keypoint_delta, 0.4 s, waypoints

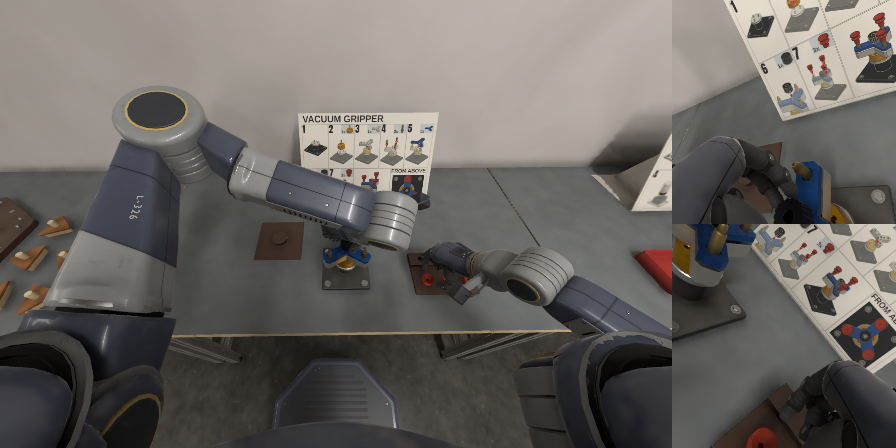R 243 524 246, 0 100 0, -39 0 92, 27, tips 15 18 124, 15 76 126, 6 44 74, -10 40 66, -22 39 59. L 26 445 295, 0 100 0, 50 0 -86, 31, tips 15 -24 124, 24 -70 125, 6 -70 125, -9 -40 66, -22 -40 59. Base. Head 0 52. Camera 589, 0 79 61, 100 0 0

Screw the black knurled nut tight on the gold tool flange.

R500500500498500504501500496t500500500i500500500m500500500r500500500l500500500 L499502500490500516510500484t501488497i499506499m500507498r500500499l501500499 B500500500
